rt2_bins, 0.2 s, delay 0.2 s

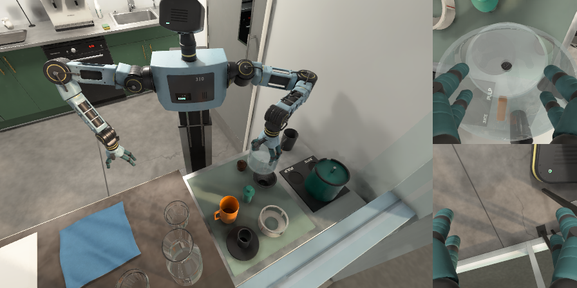R 169 -418 28, 0 0 -100, 0 100 0, 112, tips 19 -66 131, 19 66 131, -19 66 131, -19 -66 131. L 362 295 238, 0 -1 -100, -85 -52 1, 85, tips 18 52 131, 19 -49 133, -19 -50 133, -19 53 131. Base. Camera 916 -1 965, -66 9 -75, 13 99 1

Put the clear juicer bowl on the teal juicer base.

0 128 128 128 128 128 128 0 128 128 128 128 128 128 128 128 128 128 128 128 133 161 136 126 128 156 0 128 128 128 128 128 128 128 128 128 128 128 128 128 128 128
